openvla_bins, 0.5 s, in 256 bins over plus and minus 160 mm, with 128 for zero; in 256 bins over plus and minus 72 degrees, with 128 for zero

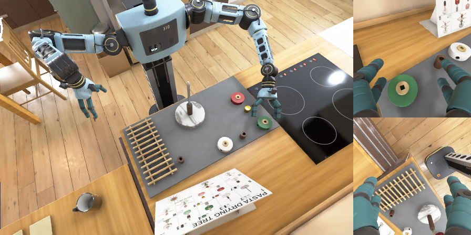R -353 -67 787, 9 46 88, 11 -89 45, 112, tips 19 -66 131, 19 66 131, -19 66 131, -19 -66 131. L 445 -12 900, -6 100 6, -99 -7 13, 94, tips 19 55 131, 19 -55 131, -19 -55 131, -19 55 131. Base. Camera 939, -9 -47 -88

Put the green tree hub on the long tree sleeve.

128 128 128 128 128 128 255 128 128 128 128 128 128 128 128 128 128 128 128 139 134 135 127 127 125 214 128 128 128 128 128 128 128 128 128 128 128 128 128 128 128
